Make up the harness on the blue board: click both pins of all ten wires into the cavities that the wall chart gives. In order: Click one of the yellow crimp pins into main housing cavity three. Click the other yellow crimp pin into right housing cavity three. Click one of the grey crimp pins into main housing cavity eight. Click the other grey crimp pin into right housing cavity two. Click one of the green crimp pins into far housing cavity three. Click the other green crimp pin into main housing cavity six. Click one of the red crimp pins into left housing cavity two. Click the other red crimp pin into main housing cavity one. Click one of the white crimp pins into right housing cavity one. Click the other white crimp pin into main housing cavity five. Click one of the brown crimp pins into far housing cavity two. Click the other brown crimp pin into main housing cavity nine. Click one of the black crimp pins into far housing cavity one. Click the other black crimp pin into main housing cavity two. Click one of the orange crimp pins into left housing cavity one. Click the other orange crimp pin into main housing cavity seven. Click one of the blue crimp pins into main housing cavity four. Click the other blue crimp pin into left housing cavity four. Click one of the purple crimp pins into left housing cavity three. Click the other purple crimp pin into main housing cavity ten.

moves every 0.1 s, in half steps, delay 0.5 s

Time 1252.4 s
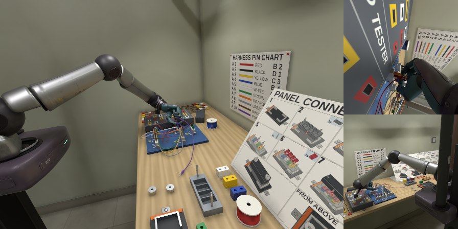C521 R498586441515557419598500518000t516538607i519554610m506545563r490543555l478542550e437503408

R495502498
hold
hold
hold
R493502499e505508497
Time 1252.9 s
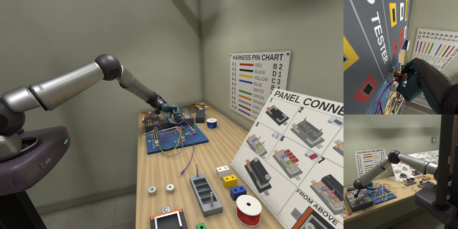C521 R498586441515557420598500518000t516538607i519554610m506545563r490543555l478542550e437503408

R490502498
R488502499
hold
Rt504519487i504480484
R492502497
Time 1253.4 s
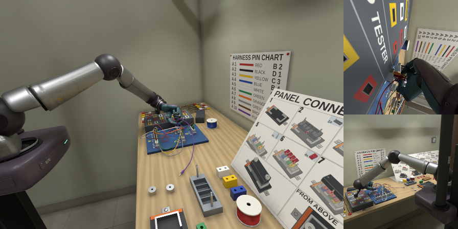C521 R498586441515557420598500518000t516538607i519554610m506545563r490543555l478542550e437503408

R494504496
hold
hold
R495504498
R493504499
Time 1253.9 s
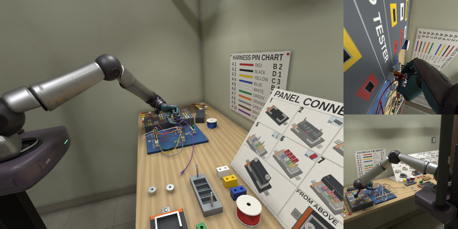C521 R497586441515557420598499518000t516539607i519555610m506545563r490543555l478542550e438503407

hold
hold
hold
R495502498
R496502495
